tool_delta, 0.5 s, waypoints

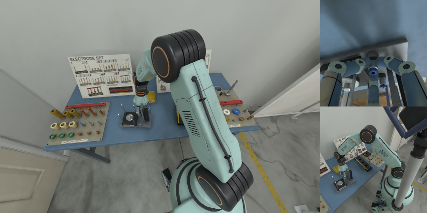R -128 618 390, -9 96 -28, 66 -16 -74, 11, tips 0 -14 146, 13 6 146, -11 6 146. Base. Head -24 54. Camera 1521, 0 81 58, 100 0 0

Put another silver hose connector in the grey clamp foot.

R500500504500500500489t500505498i495497498m503497498 B500500500
